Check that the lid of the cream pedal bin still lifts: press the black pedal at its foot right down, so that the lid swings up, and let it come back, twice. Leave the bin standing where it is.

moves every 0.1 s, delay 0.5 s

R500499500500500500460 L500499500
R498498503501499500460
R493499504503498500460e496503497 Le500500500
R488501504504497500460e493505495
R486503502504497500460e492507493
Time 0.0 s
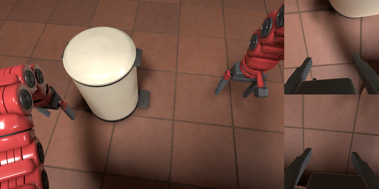C562 R572648329500600500599500487080e567537303 L426661314500600500599500488080e437599267

R484503502503496500460e490506495
R485502504504496500465e490504496
R480503507506495500500e487506494
R467506512510491500500e480510487
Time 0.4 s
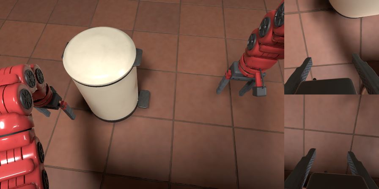C562 R570648331501600503599500489049e566538302 L426661314500600500599500488080e437599267

R451508515513487500500e475519480
R441508517515485501500e468517482
R438506519516485503500
R439505519516485504500
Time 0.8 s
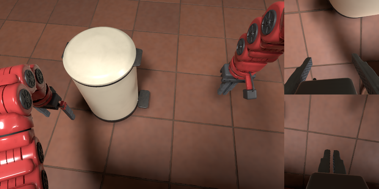C562 R564650332501600508600499495000e561539300 L426662314500600500599500488080e437599267

R439505519517484504500
R440505516517484504500
R440505514516484505500
R439504515516485506500
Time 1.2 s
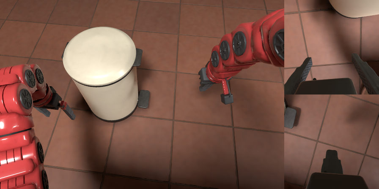C562 R547652338499597522600499510000e553543295 L426661314500600500599500488080e437599267

R441503516515486506500
R448502514513487506500
R461501510510490505500
R477499507
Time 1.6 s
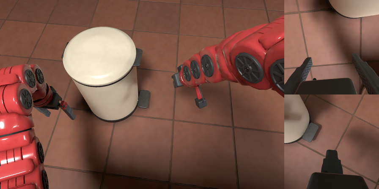C562 R523655344487590541595500531000e540550292 L426662314500600500599500488080e437599267

hold
R499499500
R501499499501500500500
hold
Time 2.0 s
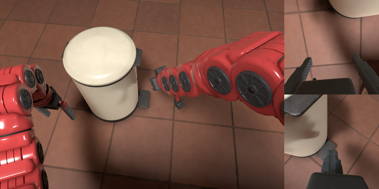C562 R504657349473581552589500546000e534558292 L426662314500600500599500488080e437599267

hold
hold
hold
hold
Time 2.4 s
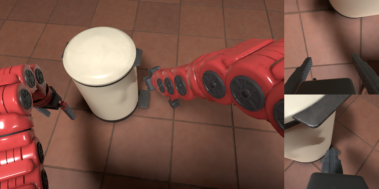C562 R501657350471580553588500548000e533559292 L426662314500600500599500488080e437599267

R500497499
hold
hold
R500499500
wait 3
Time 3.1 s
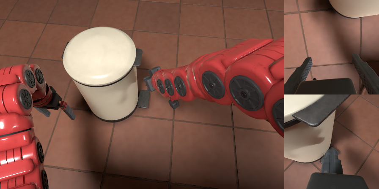C562 R501657350472580553588500548000e533559291 L426662314500600500599500488080e437599267

R500501500 L500501499
R500506500e502509500 L500506499e501508500
R500513499e502516500 L500513499e501515501
R500520499e501522500 L500520500e500521501
R500525500e501527501 L500525500e500524500
R500527500e501529502 L500527500e501526500
R500525500e501527501 L501526499e501526500
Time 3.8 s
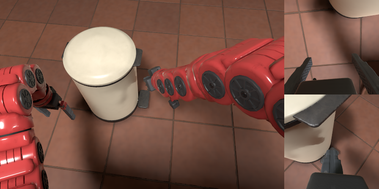C562 R501657350472580553588500547000e533559291 L426662314500600500599500488080e437599267

R500523499e500525501 L500523499e500525500
R500522500e501525501 L500522500e500524500
R500523500e501525501 L500523500e500524501
R500523500e501525501 L500523500e500524500
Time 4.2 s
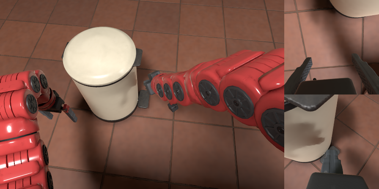C562 R501664350472580553588500547000e533566291 L426669314500600500599500488080e437606267

R500523499e500525501 L500523499e500524500
R500521499e500523500 L500521500e500524500
R500522500e501525500 L500523500e500525500
R501523500e501526501 L500524500e500525500
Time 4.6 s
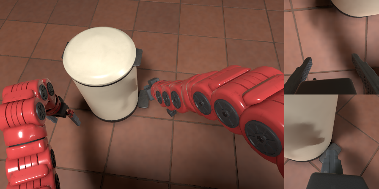C562 R501675350471580553588500548000e534578292 L426680314500600500599500488080e437617267

R500523500e501526501 L501524500e500525500
R500523500e500526501 L501523500e501525500
R500523500e500526501 L500523500e501525500
R500521499e500523500 L500520500e500524500
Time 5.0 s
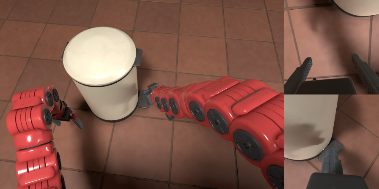C562 R501684350472580553588500547000e533587292 L426689314500600500599500488080e437626267

R500515499e501518499 L500515500e499520501
R500508500e501511500 Le499512501
Re501504500 L500502500
hold
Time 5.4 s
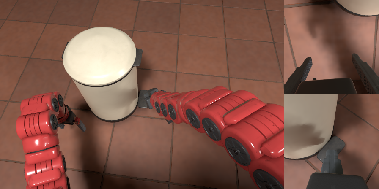C562 R501692350472580553588500547000e533594292 L426697314500600500599500488080e437633267

hold
L500499500
hold
hold
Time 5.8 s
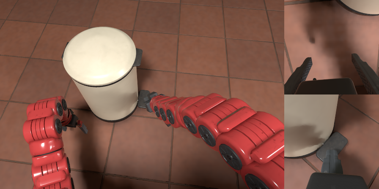C562 R501698350472580553588500548000e533601291 L426703314500600500599500488080e437641267

R498506503
R495516507
R494522508
R496521508
R498515506
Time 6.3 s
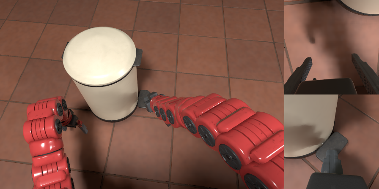C562 R501698350472580553588500548000e533601291 L426703314500600500599500488080e437641267

R500511503
R499508501
R500507501
R499508501
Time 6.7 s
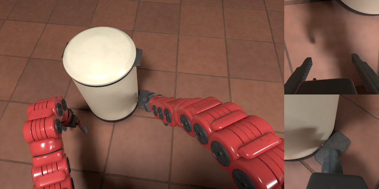C562 R500705352471580553588500548000e533606293 L426703314500600500599500488080e437641267

R500500501500500500514
R500499500500500500505
R500499500
hold
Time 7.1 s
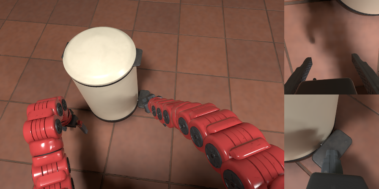C562 R499709353472580553588500548000e533613293 L426703314500600500599500488080e437641267

hold
R500501500
R499504500
R499508500
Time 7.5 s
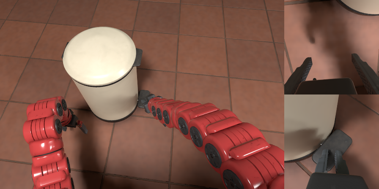C562 R499709353472580553588500548006e533613293 L426703314500600500599500488080e437641267

R500511500
R499514500
R499515499
R499515500
R500514500
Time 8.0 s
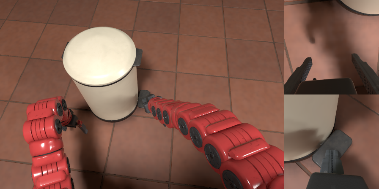C562 R499709353472580553588500547000e533613292 L426703314500600500599500488080e437641267

R500514500
R500513500
hold
R500506500
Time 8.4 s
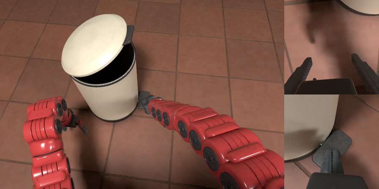C562 R499712353471580554588500548000e533617292 L426703314500600500599500488080e437641267

hold
R500499500
L500499500
hold
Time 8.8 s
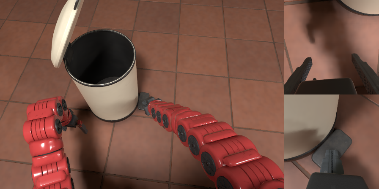C562 R499716353471580553588500548000e533622290 L426703314500600500599500488080e437641267

hold
hold
R500495500
R500489500
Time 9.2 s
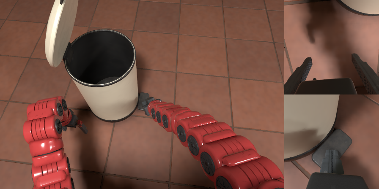C562 R499716353471580553588500548000e533622290 L426704314500600500599500488080e437641267

R500483500
R500480500
R499480501
R500483500
R500489501
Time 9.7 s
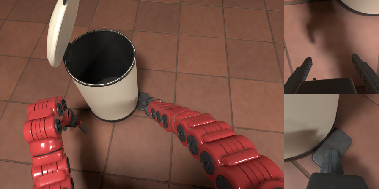C562 R499716353472580553588500548000e533622290 L426704314500600500599500488080e437641267

hold
hold
hold
hold
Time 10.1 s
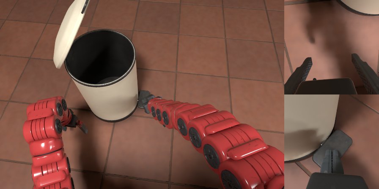C562 R499709353472580553588500547000e532612293 L426704314500600500599500488080e437641267

hold
hold
hold
hold
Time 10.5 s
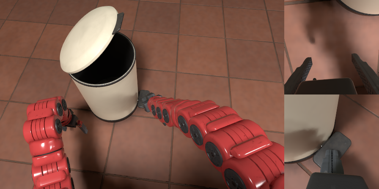C562 R499707353472580553588500547000e532611293 L426704314500600500599500488080e437641267

R500501500
R500505500
R500508500
R500509500
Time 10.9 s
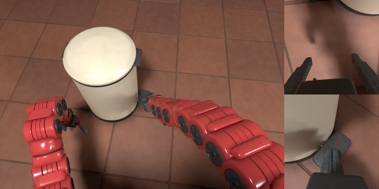C562 R499707353472580553588500548000e532611293 L426704314500600500599500488080e437641267

R501510499
R500500501
hold
R500499500
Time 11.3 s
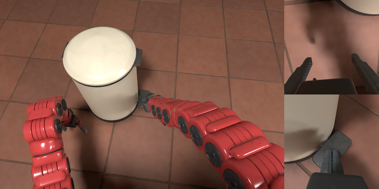C562 R499709354472580553588500548000e532613293 L426704314500600500599500488080e437641267

hold
hold
R500502500
R500505500
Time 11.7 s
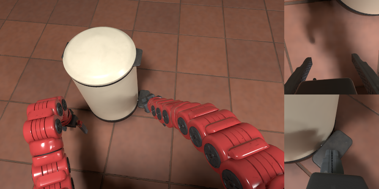C562 R499709354472580553588500548000e532613293 L426704314500600500599500488080e437641267

R501508500
R501511501
R501514501
R501514501
R502514501
R502513501
R502512500
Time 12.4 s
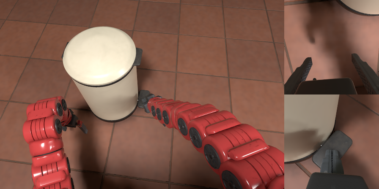C562 R499710354471579554588500548000e533615292 L426703314500600500599500488080e437641267

R501511500
hold
hold
hold
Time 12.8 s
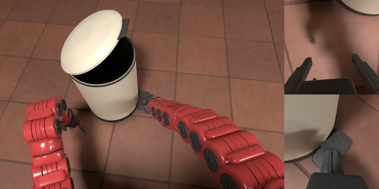C562 R499713354471580553588500548000e534620291 L426703314500600500599500488080e437641268

hold
R502502500
R502501500
R501495500
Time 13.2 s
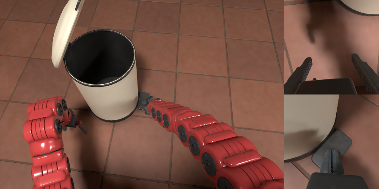C562 R499716354471580553588500548001e534623290 L426704314500600500599500488080e437641268

R501489500
R500481501
R501476502500500500540
R505468501500501501540
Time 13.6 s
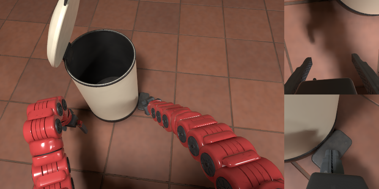C562 R499716354471580553588500548001e533623290 L426703314500600500599500488080e437641268

R514462501500502501540
R530460502500505500540
R545463504499507500540
R556472503499509500540
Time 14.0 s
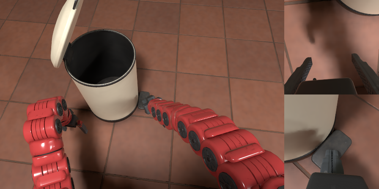C562 R499712354472580553588500547000e533618291 L426704314500600500599500488080e437641268

R560478503499510500533
R553486501500509500500
R543489502500508500500
R526494501
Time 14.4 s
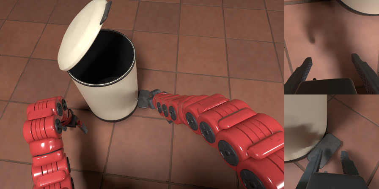C562 R506698354474579555590500544040e536604293 L426704314500600500599500488080e437641268

R512497500
hold
hold
hold
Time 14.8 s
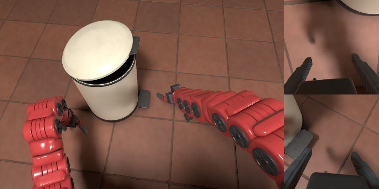C562 R527691356481580557595500533080e548595290 L426703314500600500599500488080e437641268

hold
hold
hold
hold
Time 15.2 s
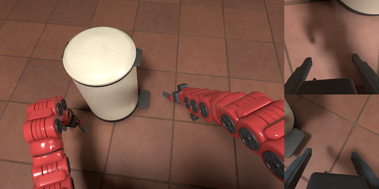C562 R531690356482580558595500530080e552595289 L426703314500600500599500488080e437641268

hold
hold
hold
hold
